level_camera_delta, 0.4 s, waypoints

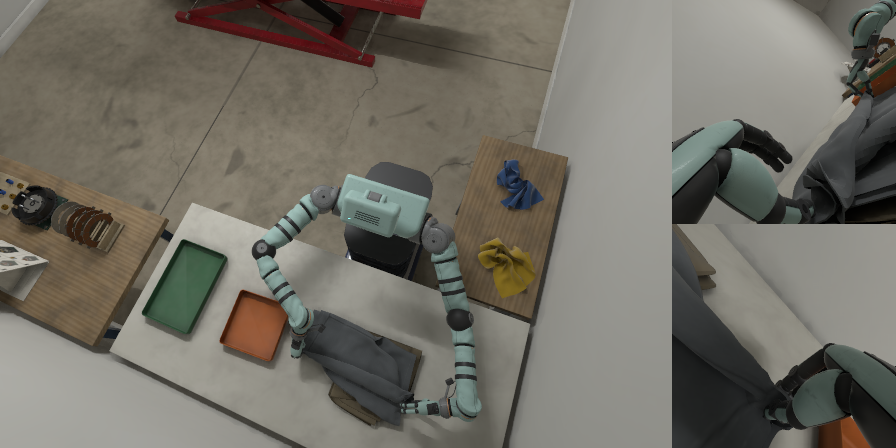R -294 1539 64, -3 100 -8, -38 -9 -92, 0, tips 13 32 105, 18 43 105, 3 41 105. L 105 1501 -116, -66 75 3, 74 64 19, 40, tips 13 -13 104, 18 -66 105, 4 -66 105. Base. Camera 1580, -9 93 36, 99 10 0

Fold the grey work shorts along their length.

R500500500t505537478i498478487m501489494 L493503501500500500501t500500500i500500500m500500500 B500500500
